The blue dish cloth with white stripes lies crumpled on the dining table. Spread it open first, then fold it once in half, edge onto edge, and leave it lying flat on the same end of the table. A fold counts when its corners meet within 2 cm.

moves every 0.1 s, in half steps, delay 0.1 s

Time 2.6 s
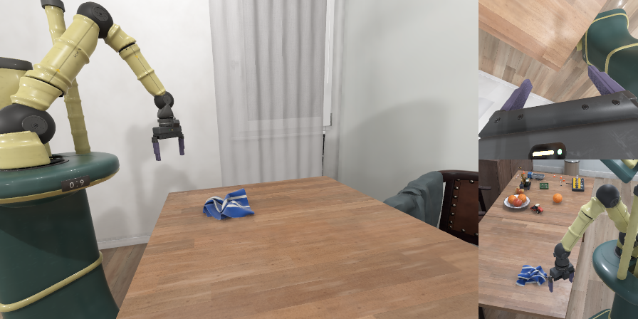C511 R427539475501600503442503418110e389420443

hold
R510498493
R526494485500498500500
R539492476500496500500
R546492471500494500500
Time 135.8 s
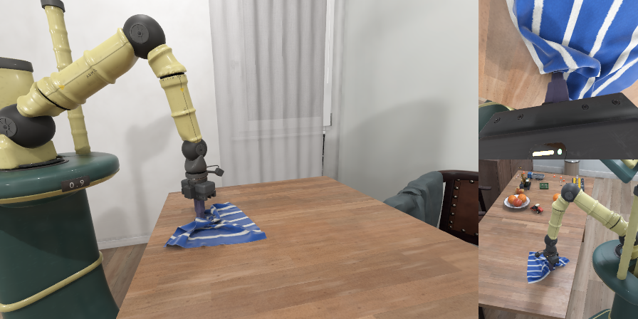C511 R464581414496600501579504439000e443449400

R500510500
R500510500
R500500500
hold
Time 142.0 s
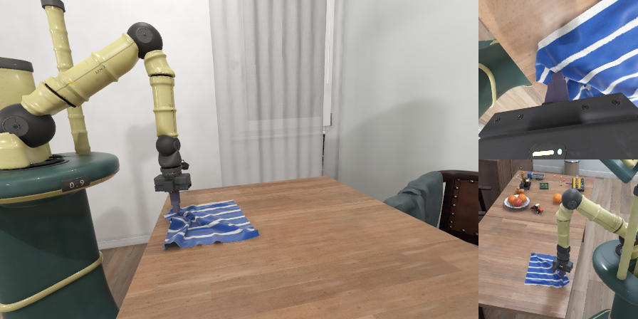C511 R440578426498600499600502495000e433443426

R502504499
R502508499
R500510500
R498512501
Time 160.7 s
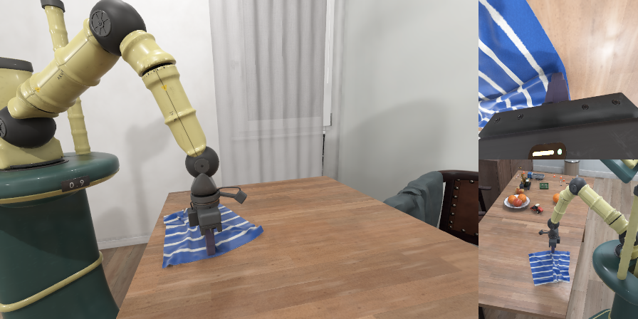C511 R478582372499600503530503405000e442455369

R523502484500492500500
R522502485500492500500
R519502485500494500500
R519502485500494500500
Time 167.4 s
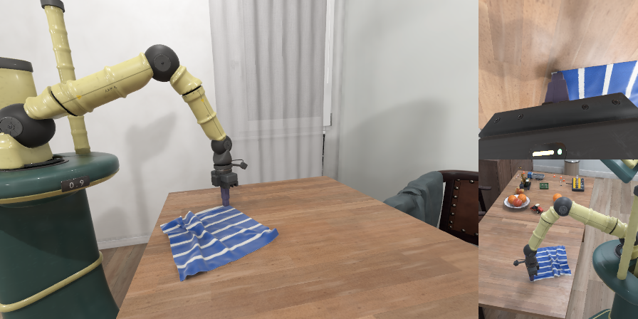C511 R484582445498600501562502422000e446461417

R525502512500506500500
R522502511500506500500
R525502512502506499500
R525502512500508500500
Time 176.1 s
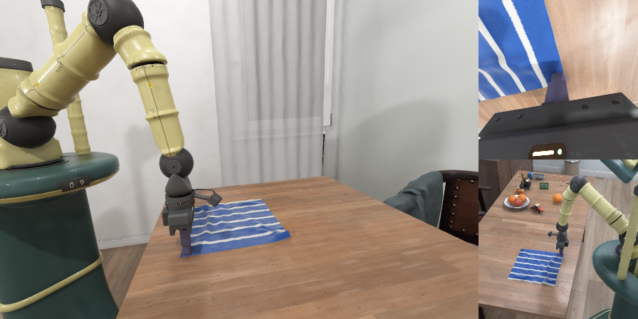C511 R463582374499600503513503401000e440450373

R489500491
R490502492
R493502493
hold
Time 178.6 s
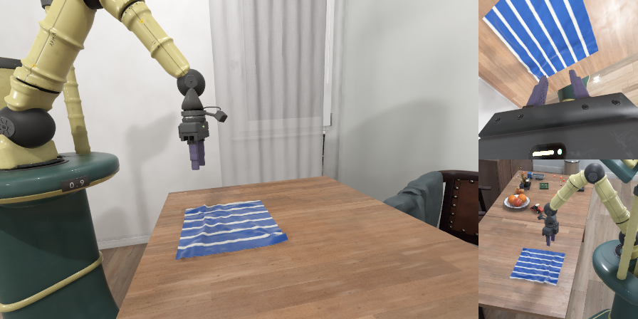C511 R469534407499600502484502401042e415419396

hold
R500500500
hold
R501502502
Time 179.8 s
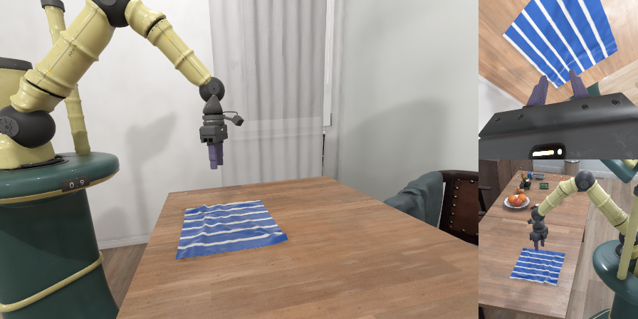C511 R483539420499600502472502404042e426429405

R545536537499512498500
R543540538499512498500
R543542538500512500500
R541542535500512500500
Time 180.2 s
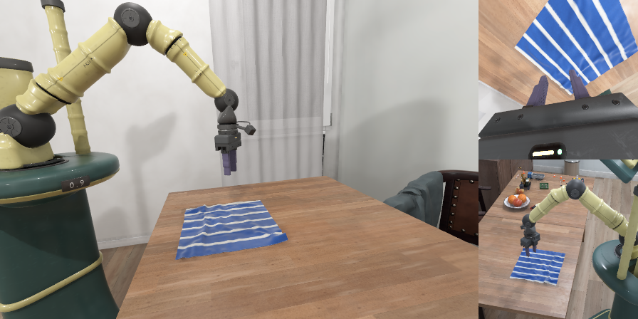C511 R493547427500600502463502407042e434439411

R541544535501512497500
R537546537501512497500
R536546531500512500500
R535548530500512500500
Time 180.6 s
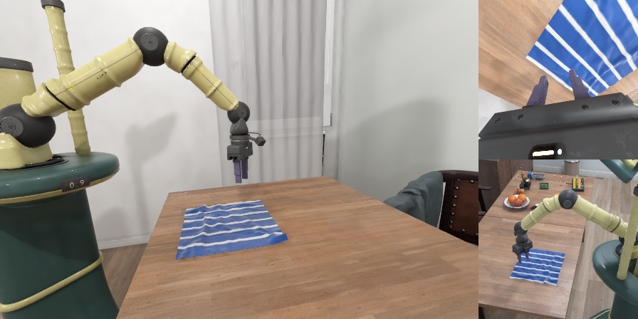C511 R502557435500600502455502411042e441451417

R531548527502510499500
R527548525501510497500
R525546522499510498500
R520544523500508500500
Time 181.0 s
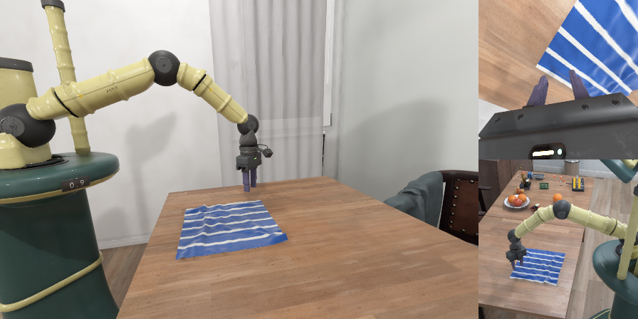C511 R508566440500600503448502414042e447465421

R518540519502508499500
R516536516502508499500
R510522510
hold
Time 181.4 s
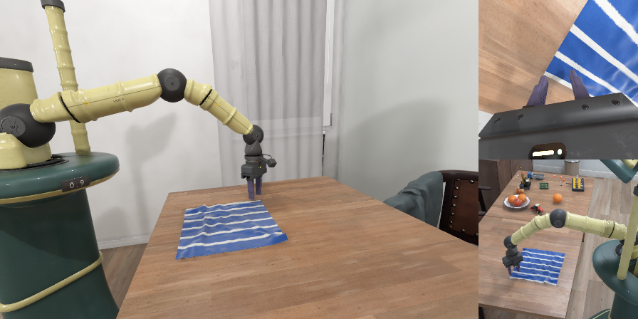C511 R513577445500600503442502418042e449476424

hold
hold
hold
R500504500
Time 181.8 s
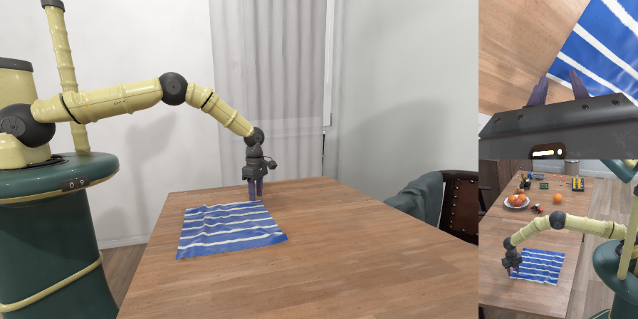C511 R514578445501600503442503419042e450478425

R500508500
R500510500
R500510500
R499512498
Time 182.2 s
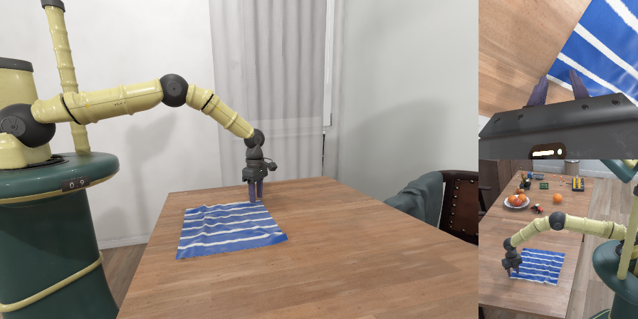C511 R514579445501600503442503419042e450479425

R499512498
R500512500
R500510500
R500510500
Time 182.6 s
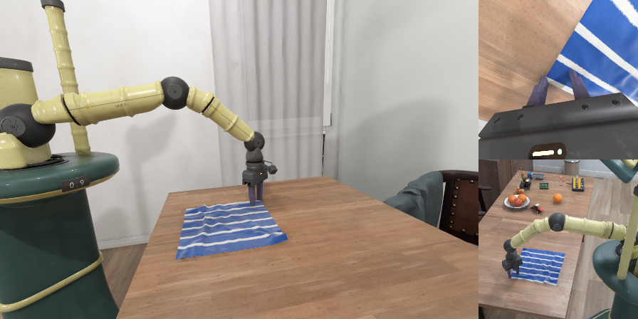C511 R514582445501600503442502419042e450481425

R500500500
hold
R500500500
hold
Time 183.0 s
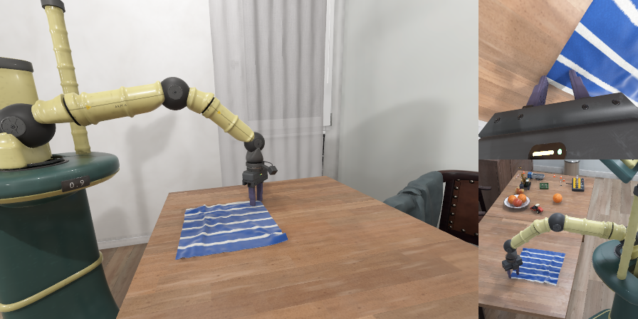C511 R514582445501600503442503419042e450481425

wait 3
R500502500
R500504500500500500493
hold
hold
R500506500
R500506500498500501494
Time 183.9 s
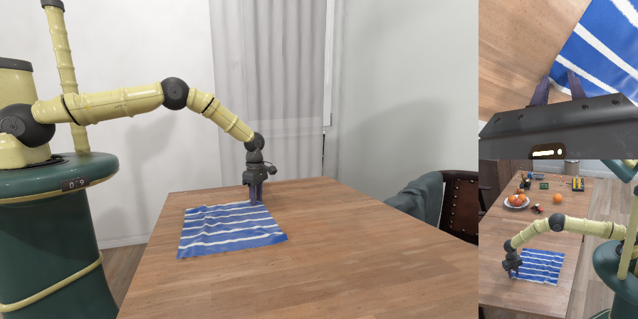C511 R514582445501600503442503419035e450481425

hold
R497506499500500500494
hold
R499506498498500501494
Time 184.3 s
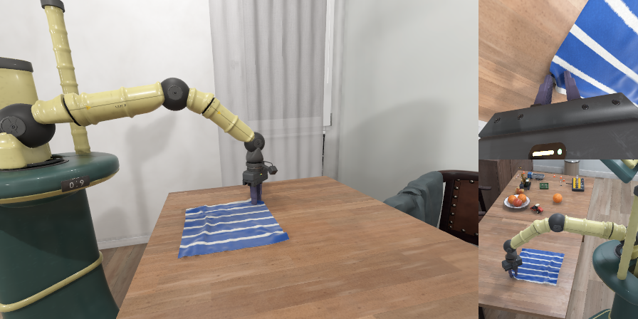C511 R514582445501600503442503419023e450481425

R499506498498500501500
R499508498500500500494
hold
R499506498498500501496
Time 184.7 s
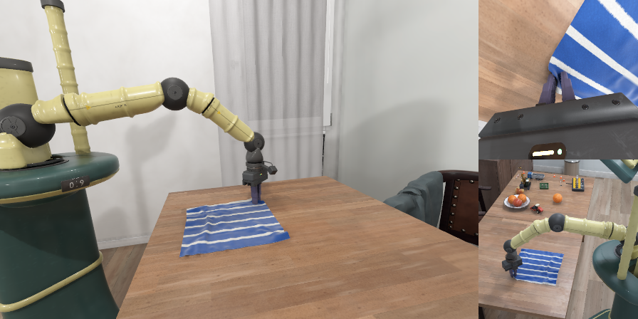C511 R514582445501600503442503419012e450481425

hold
R497506499500500500497
hold
hold
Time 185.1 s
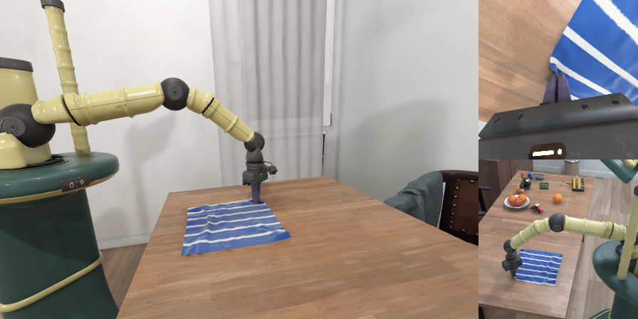C511 R514582445501600502442503419003e450481425

hold
hold
hold
hold
R499508498
hold
R497506499
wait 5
R497508499
hold
hold
R497506499
hold
hold
hold
hold
R497508499
hold
hold
R497506499
hold
hold
hold
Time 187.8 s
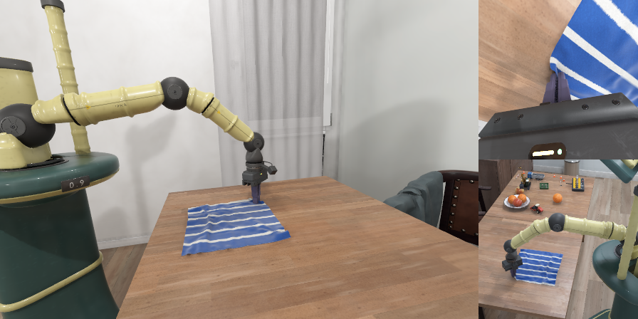C511 R514582445502600503442503419003e450481425

hold
R497508499
hold
hold
R497506499
hold
hold
hold
hold
R497508499
hold
hold
R497506499
hold
hold
hold
hold
R497508499
hold
hold
R497506499
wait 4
R497508499
hold
hold
R499498498499504503500
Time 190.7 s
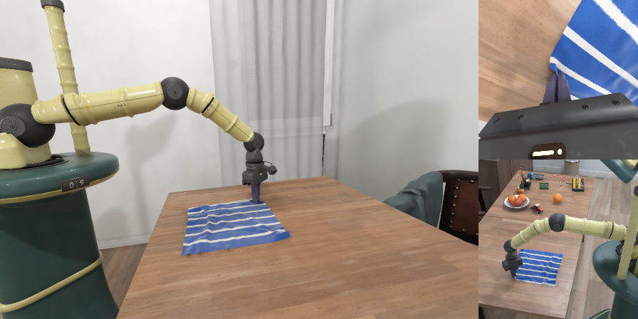C511 R514582445502600503442503419003e450481425

R498488497499510503500
R498480497500512500500
R495476496500514500500
R494476495500514500500
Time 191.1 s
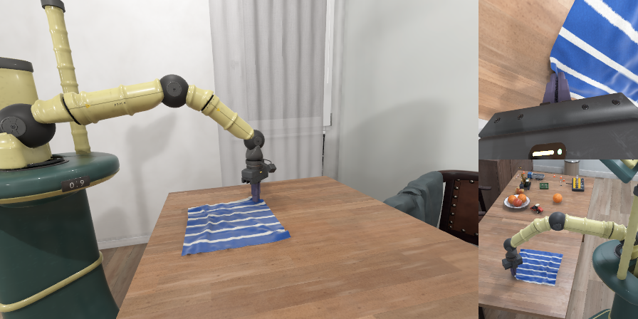C511 R513579444501600502436502423003e450479425

R494476495500516500500
R491476494500516500500
R488476493500516500500
R486476493500518500500
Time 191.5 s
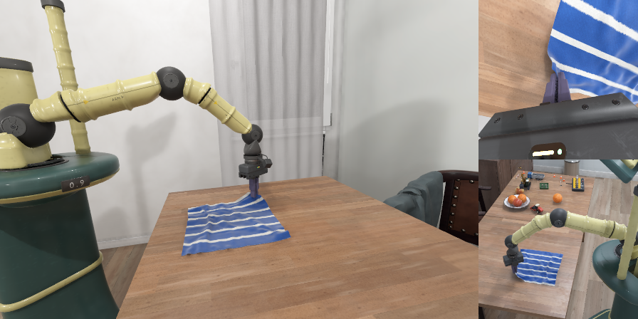C511 R512575443501600502429502430003e448473425

R484476494500518500500
R480476492498518501500
R479476490500520500500
R477480491503520498500
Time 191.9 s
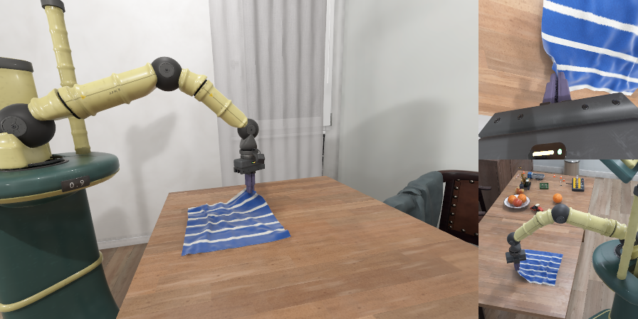C511 R508569441501600502419502442003e446466425

R476482492504518495500
R474482494504516492500
R474484494505516489500
R474486491505518489500
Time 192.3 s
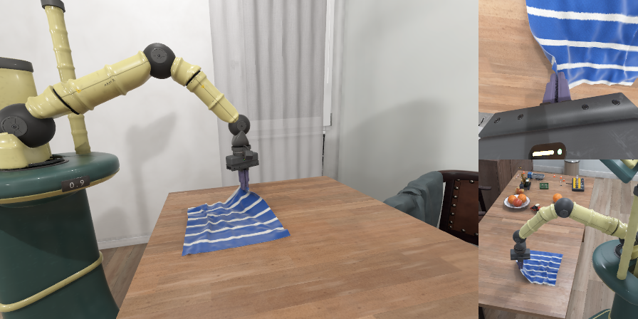C511 R502565439507600505412508453003e442457425

R472488490505518489500
R472490490504518488500
R470490491505518487500
R468492493504518488500
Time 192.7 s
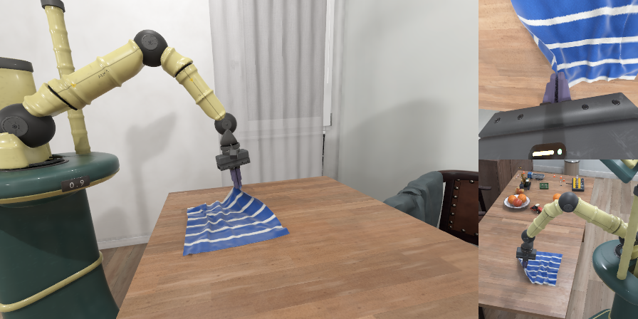C511 R496563437517598506408518466003e437448425

R466492492504518488500
R466494492504516488500
R464496490504516488500
R466498492503518486500
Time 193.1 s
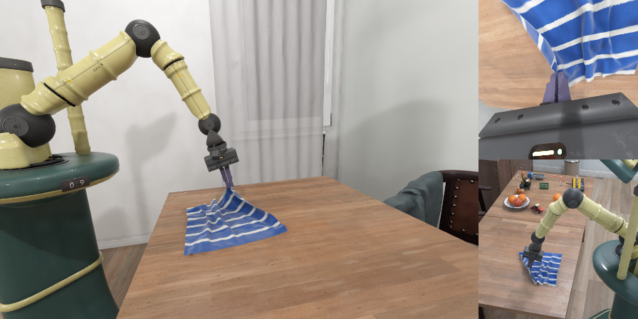C511 R488561435527596506406528479002e432441425

R465500495501518487500
R464500493501518487500
R466502492501518487500
R468504493501518487500
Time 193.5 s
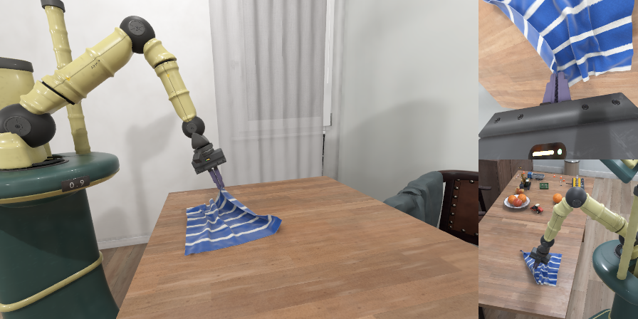C511 R480561434537593503408537493002e427437428

R468504495501516487500
R469506497499516488500
R469508494499516488500
R472508495499516488500
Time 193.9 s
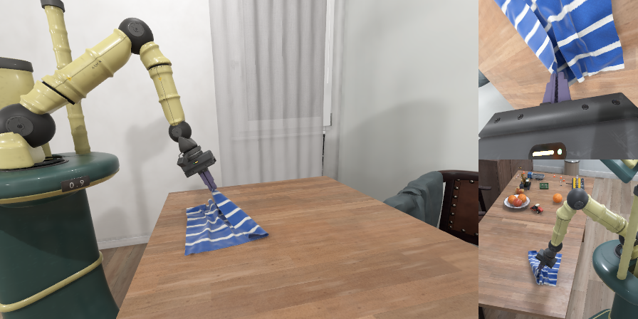C511 R473563433546589498411546504002e424437433

R474508494499516488500
R475510495497516488500
R476512497498514489500
R477514499498514489500
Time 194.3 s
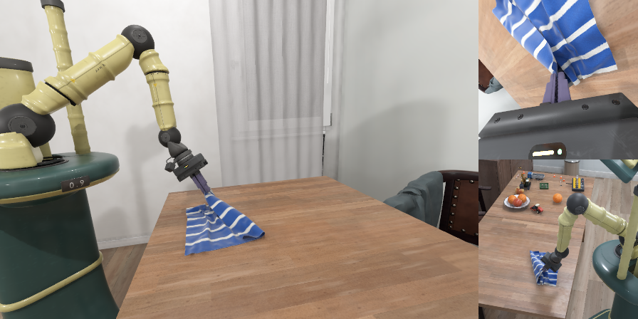C511 R467565432553584491417554513002e422439439

R481512496498514489500
R483512500498514489500
R483512500498514489500
R484512498497512492500
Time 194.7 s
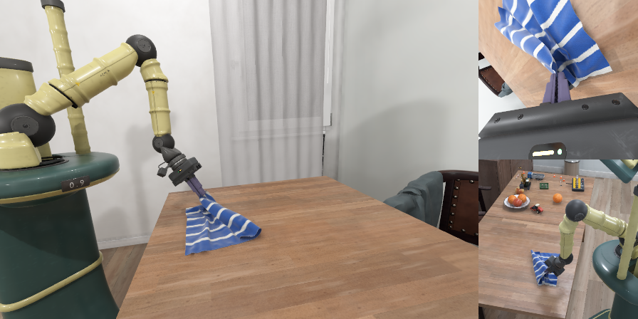C511 R463567432558580484423560521002e420443446

R487510499497510492500
R489510498497510492500
R489510498497510492500
R493506500
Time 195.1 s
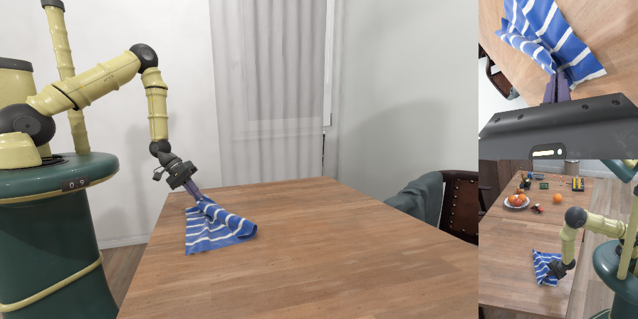C511 R460570432561576477429565526002e419448453

hold
hold
hold
hold
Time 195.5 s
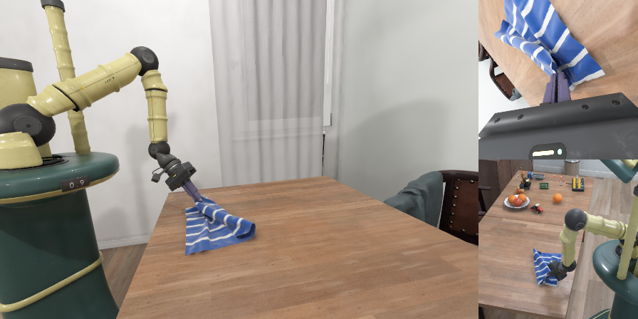C511 R459570432562575476430566526002e418449455

hold
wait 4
R497504499501504497500
R493508500499508496500e491514518
R491510501499510496500
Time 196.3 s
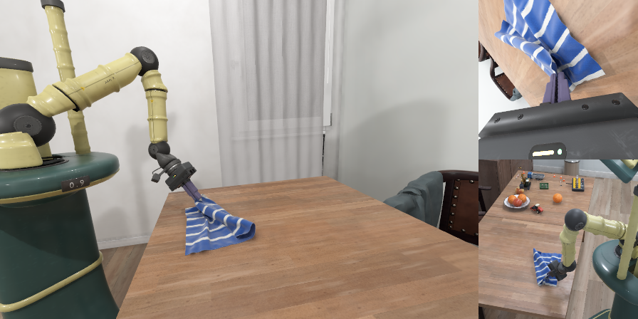C511 R459571432562574475431567527002e418450455

R489512502498510494500
R491514501498510494500
R491514504498512494500
R489514502498512494500
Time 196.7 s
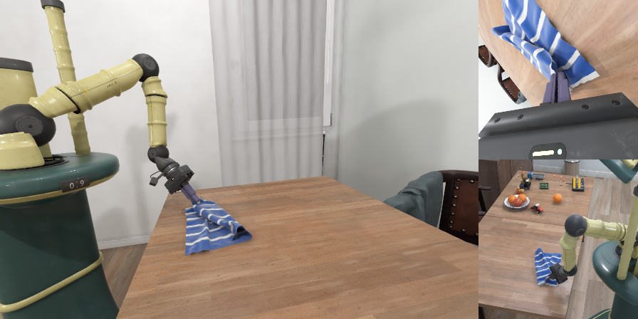C511 R457573432563572470435569531003e416454460

R489514502498510497500
R489514502498508497500
R492512503498508497500e486520522
R491510501499508498500
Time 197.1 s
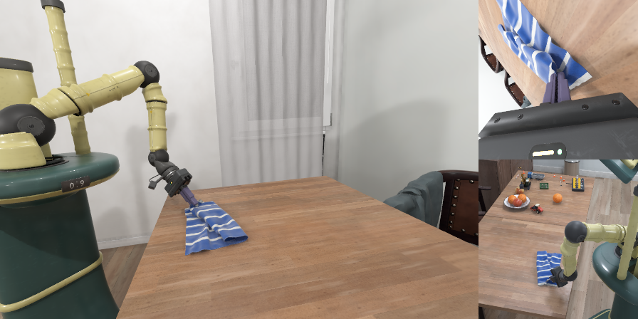C511 R455577433563569464441572535003e414459465

R493508500499508498500
R496506501
hold
hold
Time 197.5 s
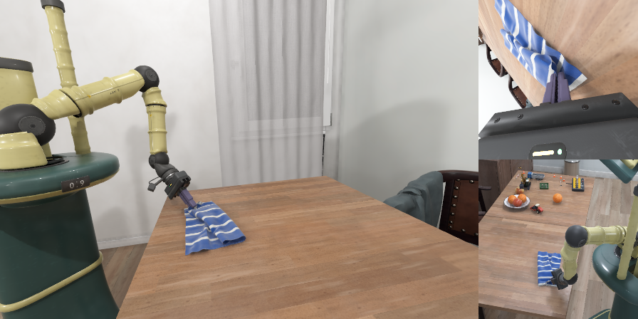C511 R453579433562568460443573537003e412462468

hold
hold
R496498501
R491498501500500500507
R496496501
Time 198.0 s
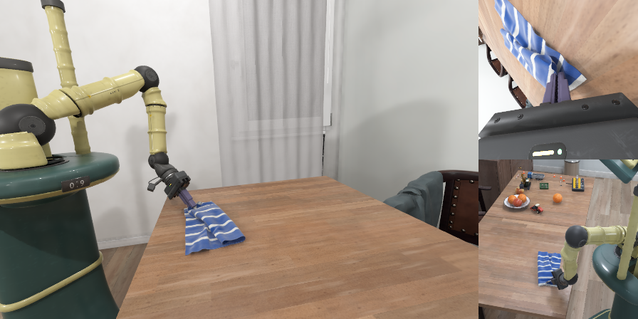C511 R452579433562568460443573537003e412462468

R502494499500500500519
R507492496
R508490494500500500528
R508488494
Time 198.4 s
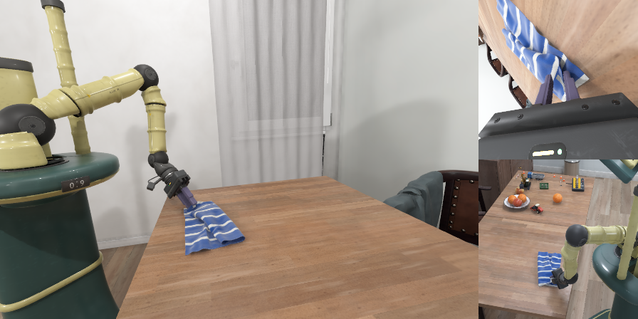C511 R453577433562568460443573537031e412461467

R508490494500500500512
R508490494
R507490496
hold
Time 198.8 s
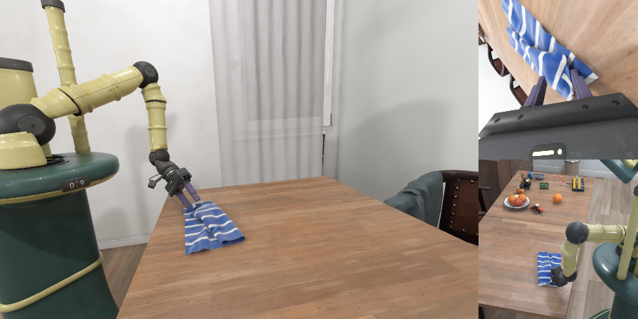C511 R455575432561568460443573537048e413459466

R502496499
hold
hold
R492496506
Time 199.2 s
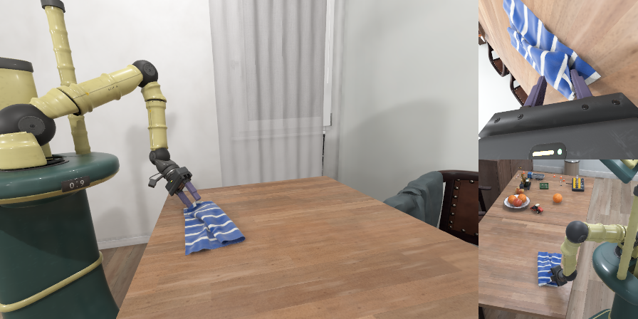C511 R455574431562568460443573537048e413458465

R483490511
R480488513
R482488512
R488490508504500507500
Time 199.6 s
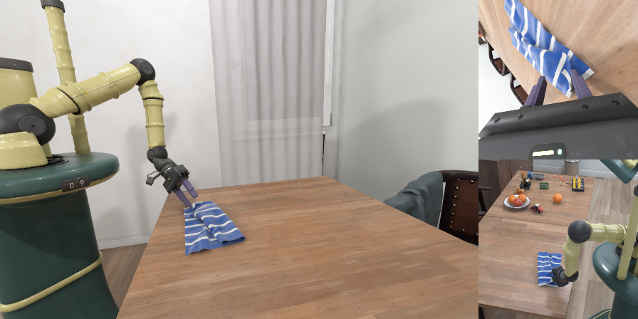C511 R452572434562568460443573537048e410456466

R495490503509500513500
R499492498513500520500
R501492497516500523500
R503494498515500526500
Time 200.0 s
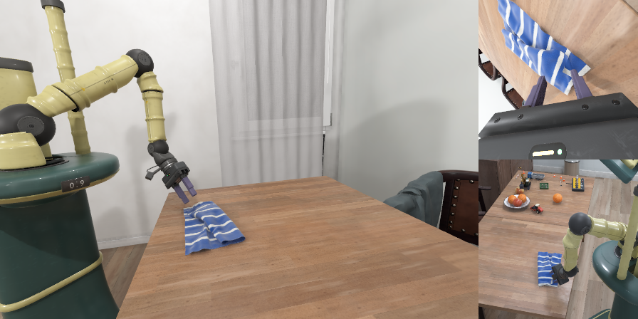C511 R451571434555575465437566542048e411449461

R503496498515500526500e518466456
R503498498515500526500
R502500496515500526500
R505502497517500525500
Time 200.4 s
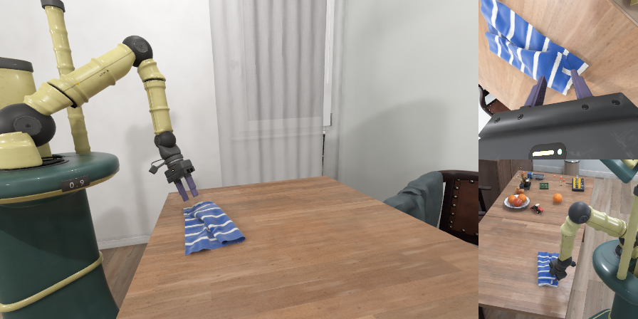C511 R452570433540588474426547548048e415442451

R506502498517500525500
R503502498515500526500
R503502501517500525500
R504500502516500523500
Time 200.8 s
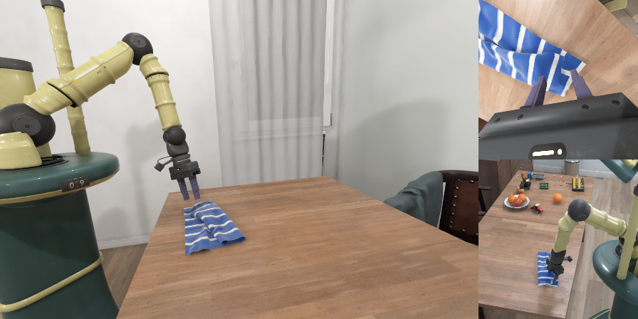C511 R453571433520597488419524553048e417441448

R505500497513500523500
R503500498512498521500
R503500498513500520500
R505500497512500518500
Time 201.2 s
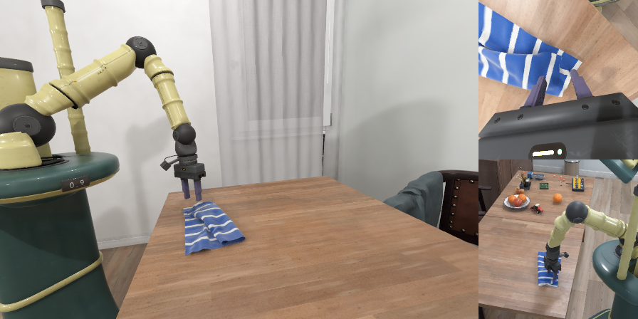C511 R454571432504600498416504555048e419444448

R503500498510500515500
R502500499
hold
hold
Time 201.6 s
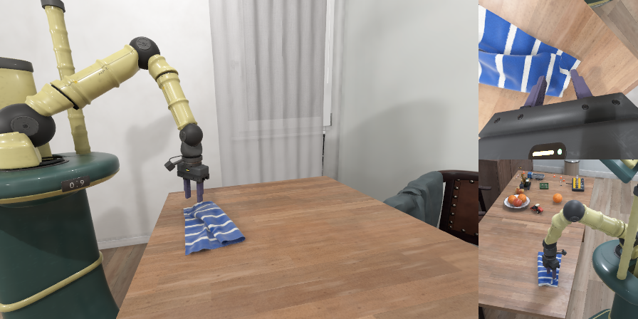C511 R455571432496600504417494555048e424445445

hold
R510492486500492500500
R520484472499484498500
R526480463499480496500
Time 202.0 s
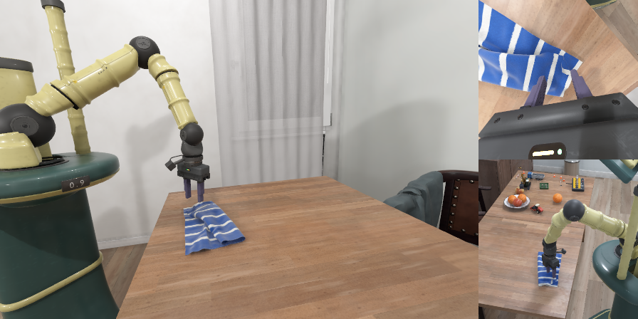C511 R457570430496600504414494551048e424445444

R526478460499478496500
R530478455498476497500
R531482450497476495500
R532484447498474494500
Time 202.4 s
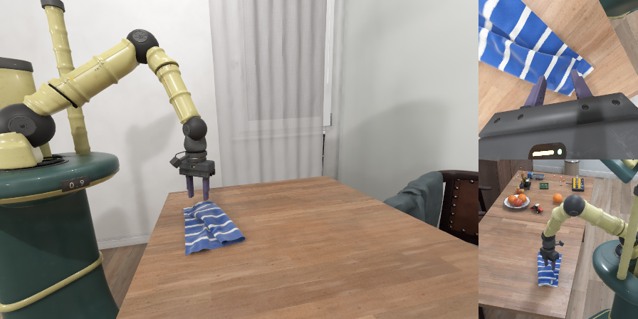C511 R463565420498600502407497536048e426442438

R535486445498472494500
R536490442498470494500
R534496440499470496500
R536500439499470498500
